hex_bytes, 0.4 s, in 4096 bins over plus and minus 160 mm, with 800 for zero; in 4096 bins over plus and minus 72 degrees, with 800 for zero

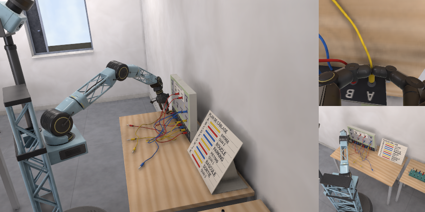R 9 852 1988, 29 96 -6, -14 10 99, 0, tips 0 -13 157, 30 122 159, 0 10 159, -30 123 158. Base. Camera 888, -3 37 93, 100 7 0

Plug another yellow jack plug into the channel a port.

74D7FC82C800800800FF88007F380D8007EA8148008178168007BF8377FD800802
